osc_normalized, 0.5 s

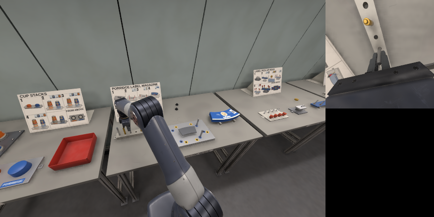R 597 242 936, 0 0 -100, -100 1 0, 11. Base. Head -14 39. Camera 25 133 1553, 75 -19 -63, -25 -97 0

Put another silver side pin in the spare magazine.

[0.000, 0.001, 0.128, 0.000, 0.000, 0.000, 1.00, 0.000, 0.000, 0.000, 0.000, 0.000]
